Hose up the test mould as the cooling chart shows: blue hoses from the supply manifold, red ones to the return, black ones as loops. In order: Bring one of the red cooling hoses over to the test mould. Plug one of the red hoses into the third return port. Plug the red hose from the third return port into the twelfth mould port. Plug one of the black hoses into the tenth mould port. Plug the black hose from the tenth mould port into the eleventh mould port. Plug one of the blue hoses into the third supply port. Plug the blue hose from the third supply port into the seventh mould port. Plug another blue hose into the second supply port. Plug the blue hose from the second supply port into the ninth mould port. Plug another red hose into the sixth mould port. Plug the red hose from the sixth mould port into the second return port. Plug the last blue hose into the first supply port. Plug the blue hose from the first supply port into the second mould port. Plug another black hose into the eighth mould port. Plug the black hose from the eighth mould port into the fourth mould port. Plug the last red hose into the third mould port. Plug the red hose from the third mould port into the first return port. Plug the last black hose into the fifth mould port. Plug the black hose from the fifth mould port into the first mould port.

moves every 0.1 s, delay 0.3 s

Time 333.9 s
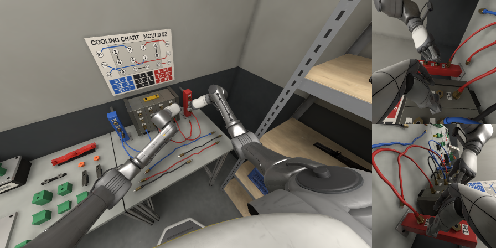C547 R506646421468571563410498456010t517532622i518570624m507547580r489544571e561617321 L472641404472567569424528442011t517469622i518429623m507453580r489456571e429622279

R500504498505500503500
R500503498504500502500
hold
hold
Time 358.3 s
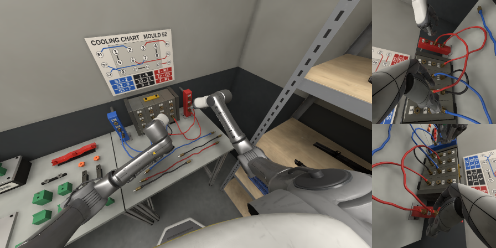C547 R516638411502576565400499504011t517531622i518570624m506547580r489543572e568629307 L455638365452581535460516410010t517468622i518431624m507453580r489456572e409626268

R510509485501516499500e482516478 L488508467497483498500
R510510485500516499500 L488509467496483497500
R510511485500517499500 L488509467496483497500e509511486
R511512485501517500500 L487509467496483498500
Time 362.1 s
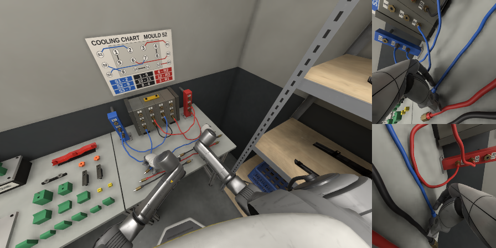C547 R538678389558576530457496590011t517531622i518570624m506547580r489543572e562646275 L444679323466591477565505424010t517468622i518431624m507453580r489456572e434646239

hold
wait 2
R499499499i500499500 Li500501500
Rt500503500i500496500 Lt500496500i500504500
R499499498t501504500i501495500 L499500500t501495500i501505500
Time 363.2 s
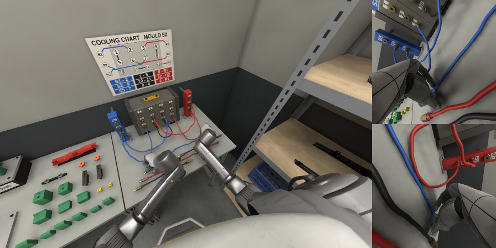C547 R538678388558576530457496590005t517535622i519566624m506547580r489543572e562646274 L444679323466591477565505424003t517463622i519435624m507453580r489456572e435646239

R500500499t500499500i500499499 Lt500494498i501506497m500500498r500500498
Rt500503499i501496498m500500499r500500499 Lt501490496i502510495m500500496r500500497
Rt500508497i501492496m500500497r500500497 Lt501489496i502511495r500500497
Rt501511496i502489495m500500496 Lt501489496m500500497r500500497
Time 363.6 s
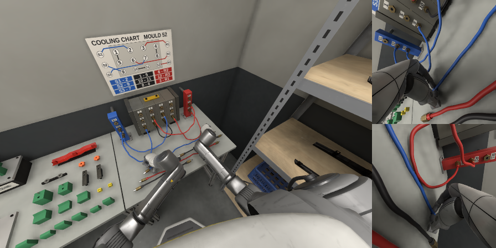C547 R538678388558576531457496590000t518539622i519563624m506547580r489543572e562646274 L444679323466591477565505424000t518461623i519437624m507453580r489456572e435646239

Rt501510496r500500497 Lt501489496m500500497r500500497
R500499499t501510496m500500497r500500497 L500499498t501489496m500500497r500500497
R500494496t501510496m500500497r500500497 L501495497500501499500t501489496m500500497r500500497
R500487492t501510496m500500497r500500497 L502489496500503499500t501490496i502509496m500500497r500499497
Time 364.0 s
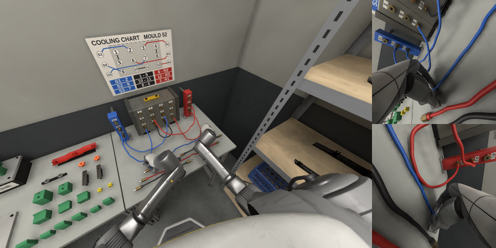C547 R538678388558576530457496590000t518539622i519561623m507547577r489543569e562646274 L444679323466591477565505424000t518460622i519439623m507453576r489456568e435646239

R500479488500498500500t500507498i501493497m500500497r500501497 L503482495500506499500t501494498i501506498m500500497r500499497
R499473485500496500500t500504499i500496498m500500497r500501497 L504479494499508499500i501505498m500500497r500499497
R497471483500495500500t500505499i500495498m500500497r500501497 L504478494499510500500m500499498r500499498
R495471483499494500500t500506498i501494497m500501497r500501498 L503479495499511500500t501494498
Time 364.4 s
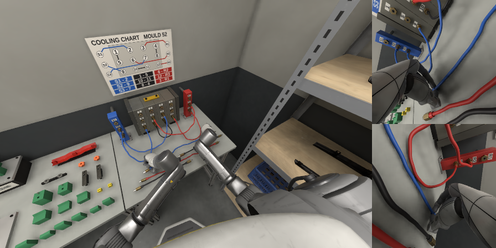C547 R538675386557576530457497590000t518539622i519561623m507547573r489543565e562646273 L445677322466591478563504423000t518460622i519439624m507453572r489456564e434646238

R493472483499493499500t500507498i501493497r500501498 L503480496499512500500
R492472483499492499500t501509497i502491496m500501498r500501499 L503480497499512500500
R491474482500492500500t501510497i502490496m500501499r500501499 L503480496500512500500e487498502
R490474484500492500500t501511496i502489495 L503480495500512499500
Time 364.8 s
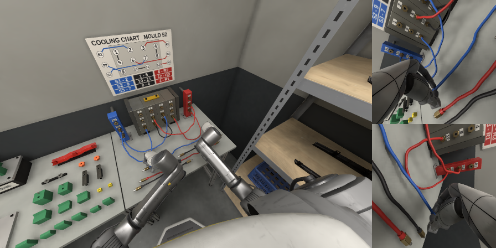C547 R537664380555576535450497586000t518539622i519561623m507547569r489545562e566646270 L447668320464591482551503414000t518460623i519438624m507452569r489455561e432646237

R485476488500493500500t501511496 L501480496499512499500
R480478491500493500500t501511495 L498480498499512500500
R475481493500492500500t501510496i502490495 L493479500500512500500
R474482494500492500500t500506498i501493497 L490478501500512500500
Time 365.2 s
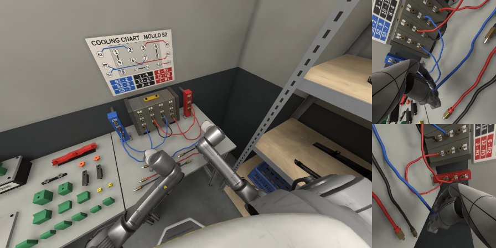C547 R533653374551576541440497580000t518540622i519561624m507548568r489546560e570646268 L448660319462592488535502406000t518460623i519438624m507452569r489455561e427646238

R473481494500493500500i501494497 L487477503500512500500
R474480494500493500500m500500501r500500501 L485477504500512500500t501493497i501507497
R474480494500492501500i501494498 L485477504500512499500t501492497m500499499r500499500e477492508
R474481494500492501500 L485477504500511499500t501491497i501509496
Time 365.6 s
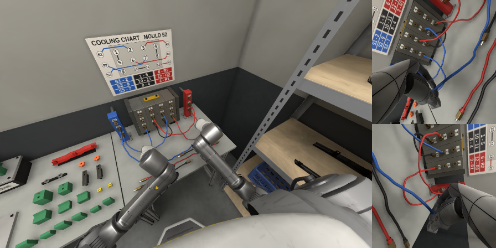C547 R523646371546576546432497573000t518539623i519561624m507548568r489546560e569646272 L445651320460591494518502402000t518460623i519438624m507452569r489455561e421645239

R474481493500493500500 L484477505500511500500t501490496r500499499
R474481493500493500500 L484476505500512500500t501489496i502510495
R475481494500492500500 L484476505500512500500t501488495i502511494
R475480495500492501500 L484476506500512500500t501488495
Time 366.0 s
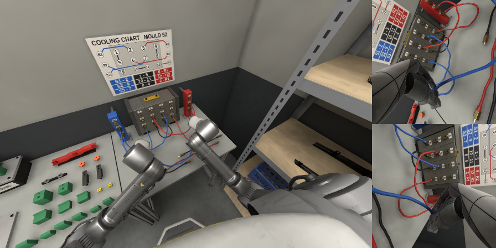C547 R512638369540576551424496565000t518539623i519561624m507548569r489546561e565645277 L439642322460592501502502400000t518460623i519439624m507451568r489454561e412642241

R475481495500492501500 L484478506500512500500t501488496i502511495
R476482495500492501500 L483480505500512500500
R475484496500491500500 L483484507501512500500
R474487497500491500500 L483487509501512500500t501488495
